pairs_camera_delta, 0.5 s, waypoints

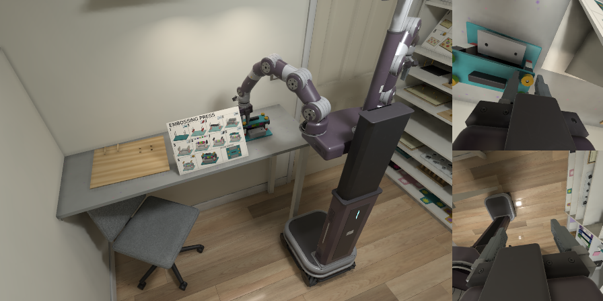R 984 -411 1588, 6 76 65, 94 -26 22, 94. L 113 -174 1710, 5 76 65, -90 32 -31, 35. Base. Camera 1094, -5 -76 -65

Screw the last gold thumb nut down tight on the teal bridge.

R: position x=+0 y=+0 z=+0 rotation rx=-0.1 ry=-0.1 rz=+0.2 | L: position x=+0 y=+1 z=+1 rotation rx=+0.0 ry=+0.2 rz=+0.3 grip=-6 | base forward=+0 left=+0 turn_left=+0.0
